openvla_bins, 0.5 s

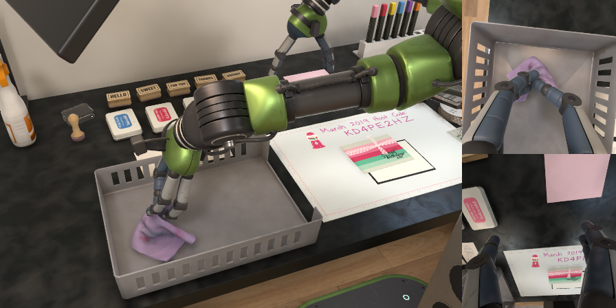R 166 -202 1072, -2 77 64, 95 -19 26, 126, tips 0 -75 146, 12 74 147, -12 74 147. L -123 84 765, -40 80 45, -35 -58 74, 0, tips 0 -3 143, 12 -8 150, -12 -19 144. Camera 623, 0 -77 -63

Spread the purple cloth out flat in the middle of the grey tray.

128 128 128 128 128 128 255 128 128 128 128 128 128 128 128 128 122 136 158 132 133 121 0 128 128 128 128 128 128 128 128 128
